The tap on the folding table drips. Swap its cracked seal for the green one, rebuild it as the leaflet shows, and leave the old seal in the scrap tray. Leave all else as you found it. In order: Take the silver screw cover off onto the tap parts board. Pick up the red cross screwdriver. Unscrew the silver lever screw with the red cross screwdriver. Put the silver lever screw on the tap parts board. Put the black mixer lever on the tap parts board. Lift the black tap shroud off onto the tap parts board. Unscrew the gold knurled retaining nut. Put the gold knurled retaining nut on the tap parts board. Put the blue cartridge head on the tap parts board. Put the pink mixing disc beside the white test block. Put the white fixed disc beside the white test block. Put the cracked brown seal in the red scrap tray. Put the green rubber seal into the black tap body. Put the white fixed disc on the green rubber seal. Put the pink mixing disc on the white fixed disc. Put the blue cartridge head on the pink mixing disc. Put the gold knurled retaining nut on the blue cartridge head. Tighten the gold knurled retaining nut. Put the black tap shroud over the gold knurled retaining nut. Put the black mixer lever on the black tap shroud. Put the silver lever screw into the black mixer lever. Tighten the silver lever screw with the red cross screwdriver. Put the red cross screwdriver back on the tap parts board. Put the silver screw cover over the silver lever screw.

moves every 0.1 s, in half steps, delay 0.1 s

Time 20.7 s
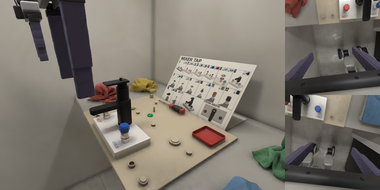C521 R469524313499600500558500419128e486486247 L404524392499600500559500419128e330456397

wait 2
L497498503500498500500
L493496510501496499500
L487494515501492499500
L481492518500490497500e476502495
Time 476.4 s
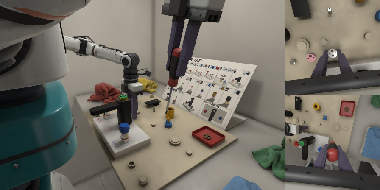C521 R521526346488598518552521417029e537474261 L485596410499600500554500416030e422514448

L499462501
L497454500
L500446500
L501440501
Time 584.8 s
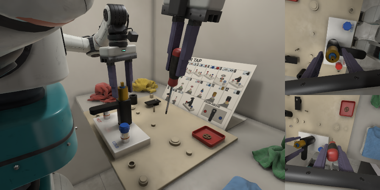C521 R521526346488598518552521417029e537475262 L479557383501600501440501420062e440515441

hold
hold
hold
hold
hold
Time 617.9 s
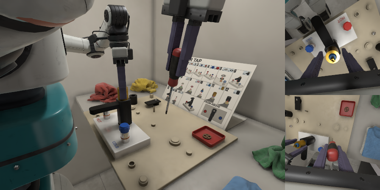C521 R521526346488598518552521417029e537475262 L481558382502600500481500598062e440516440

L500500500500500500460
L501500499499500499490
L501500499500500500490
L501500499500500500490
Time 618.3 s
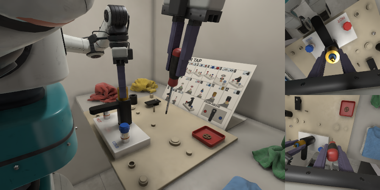C521 R521526346488598518552521417029e537475262 L481558383502600500481500598040e440516441

hold
L500500500
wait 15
L500500500500502500500
L500500500500510500500
L500500500500518500500
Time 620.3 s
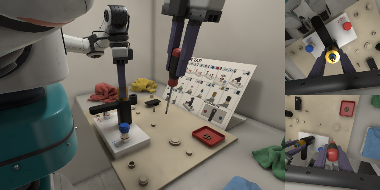C521 R521526346488598518552521417029e537475262 L481558383502600500482500598040e440516440

L500500500500522500500
L500500500500516500500
L500500500500512500500
L500500500500510500500
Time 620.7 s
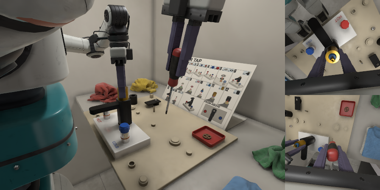C521 R521526346488598518552521417029e537475262 L481558382502600500493500600040e440516441

L500500500500510500500
L500500500500510500500
L500500500500510500500
L499500499500510500500
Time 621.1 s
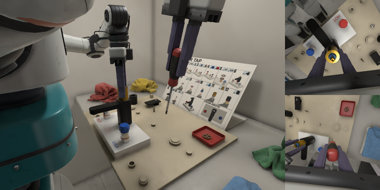C521 R521526346488598518552521417029e537475262 L481558382502600500499500600040e440516440

L499500499500510500500
L500500500500510500500
L500500500500510500500
L500500500500500500500
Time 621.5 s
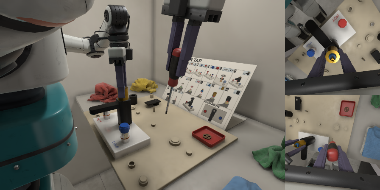C521 R521526346488598518552521417029e537475262 L481558382502600500503500600041e440516440

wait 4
L500500500500500500522
hold
hold
hold
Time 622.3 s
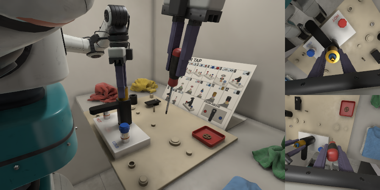C521 R521526346488598518552521417029e537475262 L481558382502600500503500600040e440516440

hold
hold
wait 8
L500498500500496500505
L500496500500494500500e498484504
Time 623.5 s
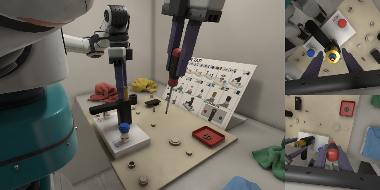C521 R521526346488598518552521417029e537475262 L481558382502600500503500600062e440516440

L500494500500494500500e498476507
L500492500500492500500e498478504
L499490499500490500497e498478504
L500488500500488500500e498476504
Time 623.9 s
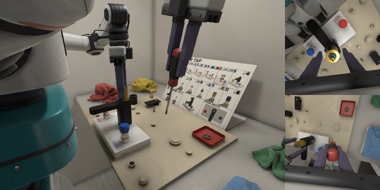C521 R521526346488598518552521417029e537475262 L481557382502600500498500600067e440512441

L501486499500486500500e501476504
L501482499500484500507e501472504
L500480500500482500500e496466507
L499476501500478500500e494456506
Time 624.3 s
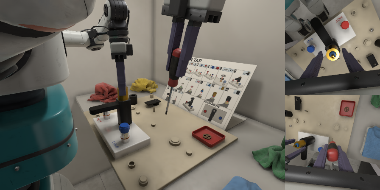C521 R521527346488598518552521417029e537475262 L481554382502600500487500599064e440506442

Re501498501 L499474501499476501500e491452505
L499472501499474501500e490450504
L497468500500472500500e490448501
L499466499500470500500e492450500
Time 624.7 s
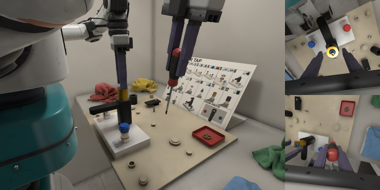C521 R521527346488598518552521417029e537475262 L481548383501600500469500595064e438496443

L499466501500466500500e493460498
L498468504500466500500
L500476517500466500500
L502484528500464500500
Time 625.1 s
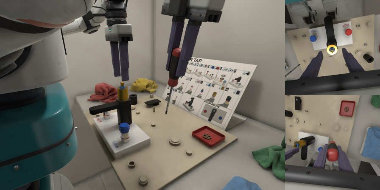C521 R521526346488598518552521417029e537475262 L480540383501600501446500584064e436487443

L503494535500464500500
L503500538499464501500
L502504537500464500500
L502504537500464500500
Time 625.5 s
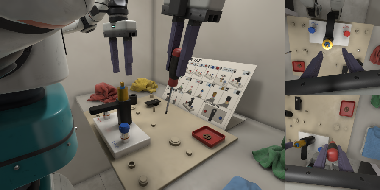C521 R521526346488598518552521417029e537475262 L480538391501600500425500566064e431487445

L502504537500464500500
L503504538500464500500
L503502538500466500500e474496508
L502502537500466500500
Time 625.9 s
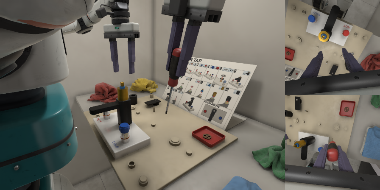C521 R521526346488598518552521417029e537475262 L481539399501600500409501543064e426488448

L501502538500464500500
L502502540500464500500
L502502540501464501500
L503504538501464501500
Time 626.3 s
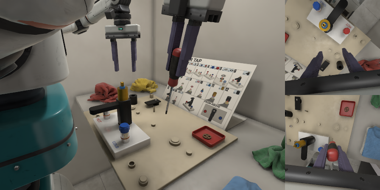C521 R521526346488598518552521417029e537475262 L481540408501600500401501517064e420488449

L505504537501464499500
L503504535501464499500
L502506537500464500500
L502508537500466500500
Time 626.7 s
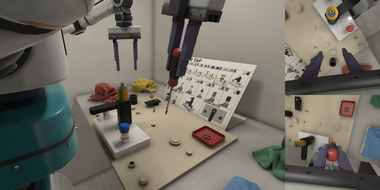C521 R521526346488598518552521417029e537475262 L481541416501600501401501488064e417489450

L501510535500466500500
L502512534500464500500e486498503
L502514534500464500500
L502514534500464500500
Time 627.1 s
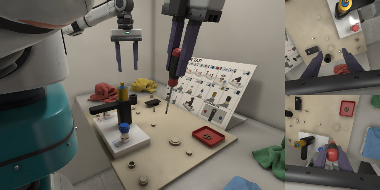C521 R521526346488598518552521417029e537475262 L481543424500600500408500462064e413490451

L502516534500464500500
L503516535503464500500
L502520534503464500500
L502524531500464500500
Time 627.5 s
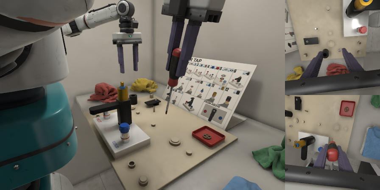C521 R521526346488598518552521417029e537475262 L482546432500600501422500437064e411491452

L502526528500464500500
L502526526500466500500
L504528527500466500500
L502528528500464500500
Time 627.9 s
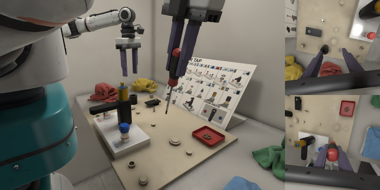C521 R521526346488598518552521417029e537475262 L482552438499600500442500419064e410494452

L501528527500464500500
L499528525501464499500e493504501
L498528524501464499500e490502501
L498528521500464500500
